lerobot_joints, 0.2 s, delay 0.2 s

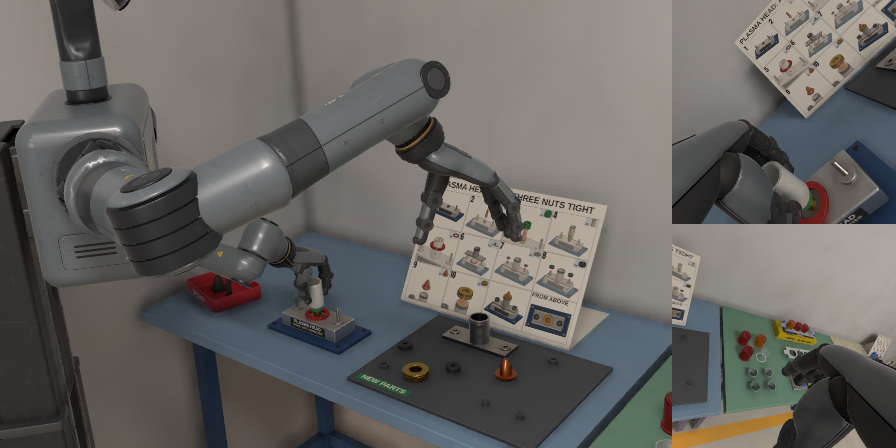R joints 49 92 -32 109 -99 71 -145, 543 -270 439, 0 0 -100, 100 0 0, 96, tips 17 -13 122, 29 106 123, 6 107 125, -18 107 121. L joints -21 41 -31 119 -26 -75 85, 399 331 88, 7 18 -98, -77 -62 -17, 26, tips 16 -26 123, 25 -68 125, 6 -68 124, -14 -43 56. Torso joints 817. Camera 230 -1270 853, 13 93 -35, 98 -16 -7
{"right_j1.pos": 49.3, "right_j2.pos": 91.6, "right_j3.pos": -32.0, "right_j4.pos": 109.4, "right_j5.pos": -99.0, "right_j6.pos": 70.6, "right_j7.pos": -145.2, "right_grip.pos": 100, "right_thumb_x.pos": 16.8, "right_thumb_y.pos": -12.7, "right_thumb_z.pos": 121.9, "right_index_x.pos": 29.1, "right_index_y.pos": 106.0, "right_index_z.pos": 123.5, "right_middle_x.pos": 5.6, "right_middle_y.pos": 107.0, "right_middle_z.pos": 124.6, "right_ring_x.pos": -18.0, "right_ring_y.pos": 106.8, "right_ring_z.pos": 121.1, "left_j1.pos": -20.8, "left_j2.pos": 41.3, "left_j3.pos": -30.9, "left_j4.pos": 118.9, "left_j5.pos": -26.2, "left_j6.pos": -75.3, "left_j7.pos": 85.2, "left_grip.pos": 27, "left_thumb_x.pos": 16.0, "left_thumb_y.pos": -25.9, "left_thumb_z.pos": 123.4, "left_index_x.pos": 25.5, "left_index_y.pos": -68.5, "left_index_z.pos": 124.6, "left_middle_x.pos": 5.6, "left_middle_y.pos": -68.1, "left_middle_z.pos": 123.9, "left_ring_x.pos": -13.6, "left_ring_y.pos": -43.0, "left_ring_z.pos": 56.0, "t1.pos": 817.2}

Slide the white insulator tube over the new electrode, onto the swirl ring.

{"right_j1.pos": 49.4, "right_j2.pos": 91.6, "right_j3.pos": -32.0, "right_j4.pos": 109.4, "right_j5.pos": -99.0, "right_j6.pos": 70.6, "right_j7.pos": -145.2, "right_grip.pos": 100, "right_thumb_x.pos": 16.8, "right_thumb_y.pos": -12.7, "right_thumb_z.pos": 121.9, "right_index_x.pos": 29.1, "right_index_y.pos": 105.9, "right_index_z.pos": 123.5, "right_middle_x.pos": 5.6, "right_middle_y.pos": 107.0, "right_middle_z.pos": 124.6, "right_ring_x.pos": -18.0, "right_ring_y.pos": 106.8, "right_ring_z.pos": 121.1, "left_j1.pos": -22.7, "left_j2.pos": 43.6, "left_j3.pos": -25.1, "left_j4.pos": 121.6, "left_j5.pos": -12.6, "left_j6.pos": -70.1, "left_j7.pos": 82.8, "left_grip.pos": 11, "left_thumb_x.pos": 16.7, "left_thumb_y.pos": -36.6, "left_thumb_z.pos": 120.9, "left_index_x.pos": 24.6, "left_index_y.pos": -62.4, "left_index_z.pos": 123.2, "left_middle_x.pos": 5.6, "left_middle_y.pos": -63.8, "left_middle_z.pos": 123.0, "left_ring_x.pos": -13.5, "left_ring_y.pos": -43.1, "left_ring_z.pos": 56.0, "t1.pos": 816.8}
